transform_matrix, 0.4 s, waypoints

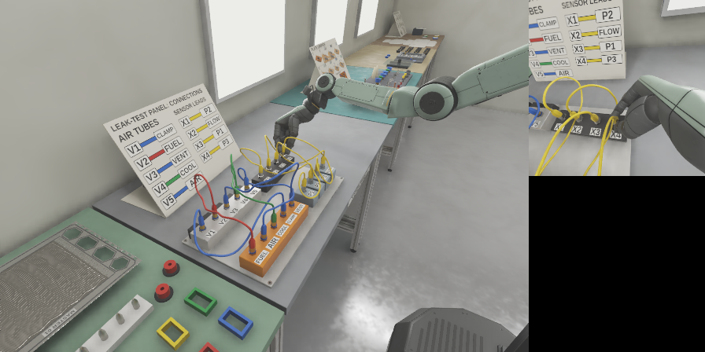R 814 3 927, -14 63 -76, 96 -11 -27, 0, tips 6 44 147, 23 64 148, 8 54 75, -13 51 67. Base. Camera 374 808 1410, 45 -70 -55, -85 -53 -2
matrix: 0.253 0.957 -0.144 0.814 0.767 -0.108 0.632 0.003 0.590 -0.270 -0.761 0.927; gripper: 0.000; thumb: 0.006 0.044 0.147; index: 0.023 0.064 0.148; middle: 0.008 0.054 0.075; ring: -0.013 0.051 0.067
base: 0.000 0.000 0.000

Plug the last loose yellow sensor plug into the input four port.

matrix: 0.255 0.955 -0.150 0.812 0.768 -0.106 0.631 0.003 0.587 -0.276 -0.761 0.915; thumb: 0.021 0.065 0.141; index: 0.024 0.052 0.143; middle: 0.008 0.054 0.076
